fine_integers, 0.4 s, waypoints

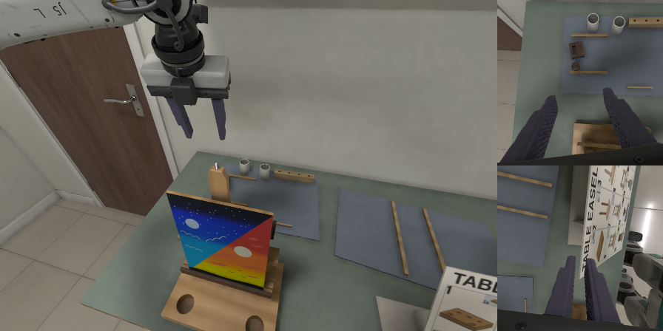R 380 -300 1121, 0 0 -100, -100 5 0, 13. L 508 216 1146, 35 9 -93, 20 -98 -2, 63. Base. Head 15 40. Camera 152 22 1379, 74 20 -64, 26 -97 0
38011,-30002,112149,21646,-22742,-17,1349,50778,21613,114646,-30241,-3031,-5536,6325,0,0,0,2620,6973

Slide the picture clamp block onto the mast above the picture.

38012,-29996,112151,21644,-22740,-25,1349,58160,23603,101857,-29827,-3560,-6955,6325,-21,-1,0,2610,6973
